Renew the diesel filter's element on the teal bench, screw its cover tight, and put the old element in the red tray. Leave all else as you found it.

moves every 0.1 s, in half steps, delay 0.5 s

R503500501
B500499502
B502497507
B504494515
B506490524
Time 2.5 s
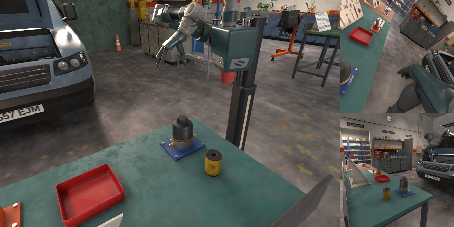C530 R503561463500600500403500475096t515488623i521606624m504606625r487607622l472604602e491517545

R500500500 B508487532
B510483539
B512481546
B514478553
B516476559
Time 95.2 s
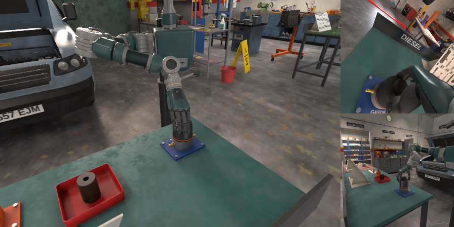C530 R511605414500600501516501401075t514504625i521595627m504592625r487593622l472594607e427532447

R502502502500564502500
R500502502500546500500e534498499
R502502502498540500500e533488501
R502502502498540500500
R500502502500542502500
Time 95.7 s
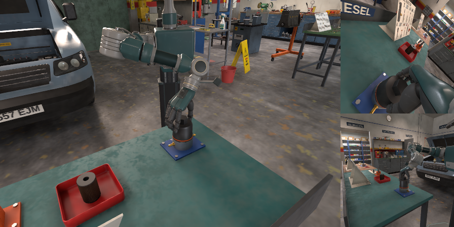C530 R511605414500600500424500435075t514504625i521595627m504592625r487593622l472594607e453532440

R500502502500542502500e524502501
R500502502500542500500e527488504
R500500502500542500500
R500500502500544500500t509538494i497484501
R500502502500544500500
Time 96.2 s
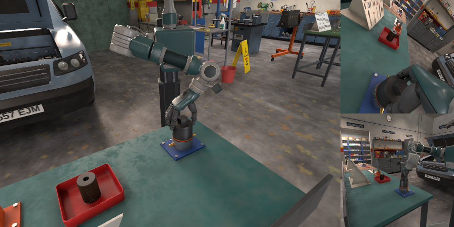C530 R511605414500600499403500474075t514505625i521596627m504593625r487593622l472594607e461531440

R501502504500542500500
R501502504500534500500t517538494m499487499
R500498502500496500500t520538494i494484501
Rt523538494
Rt523538494i493484501m499488499
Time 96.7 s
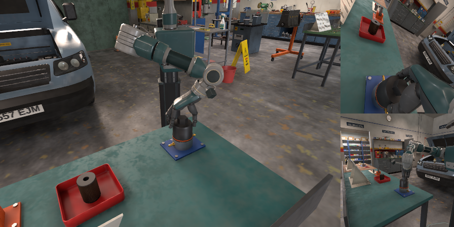C530 R511605413500600500400500508075t510505624i523596627m505593625r487593622l472594607e466531440

hold
hold
Rt514531497i496488502m500492500
R500498500t507512500i498495501m500497500
R500494500t500499500i500501500m500501500
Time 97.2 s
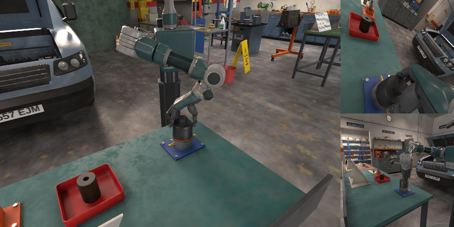C530 R511605414499600501401499517074t510505624i523596627m504592625r487593622l472594607e466532440

R500490500i500502500m500501500r500502500l500501500
R500480500t501499500m500502500r500503500l500502499
R501466504t501499500m500502500r500504500l500503499
R501438508t501495500i500503499m500506500r500505500l500505498e502450514
R500416514500498500500t503486499i500506498m501511500r500508500l500510495e503428522
R502416526498486500500t504486499i499508498m501511500r500507500e500418528
R500434540500474500500t504491499i499509498r500507500l500507496e490428528
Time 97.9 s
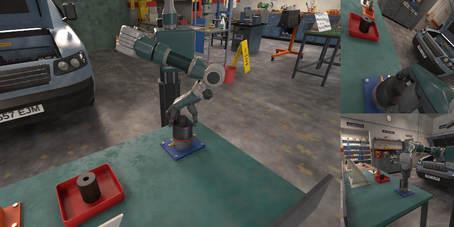C530 R511604413500600500402500518078t509502624i522596627m503594625r487594622l472595607e466532440

R497452553500464500500i499508498l500503498
R496460559500462500500t502499500
R498468557500464500500t501500500i500502499
R499472549500470500500l499502499
R501482534500478500500
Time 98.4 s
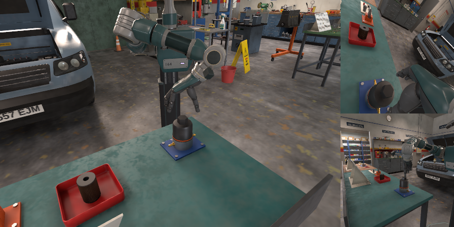C530 R511588417500600500401500513096t513489623i522599626m504605626r487603622l472603603e465519444

R501490522500486500500
R502496512
hold
hold
hold
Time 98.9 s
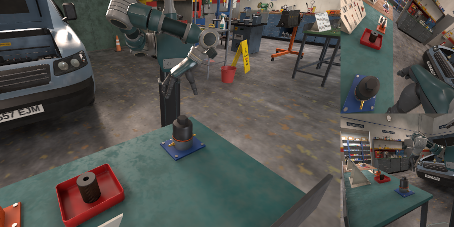C530 R510579429501600499401500484096t515488623i521602625m504607626r487607622l472603603e460507450

hold
hold
hold
hold
hold
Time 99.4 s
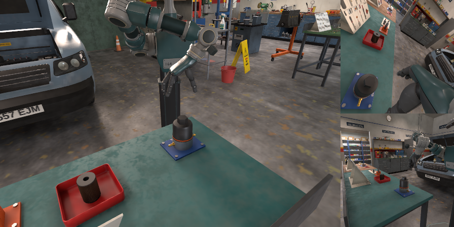C530 R510578431501600499402501480096t515488623i521601626m504607626r487607622l472605602e458506450

hold
hold
hold
hold
hold
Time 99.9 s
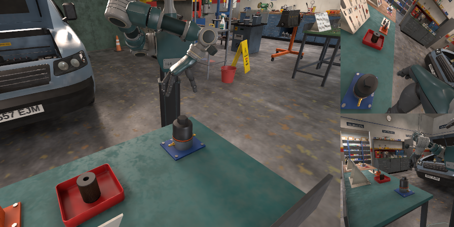C530 R510578431501600499402501480096t515488623i521601626m504607626r487607622l472605602e458506450

done
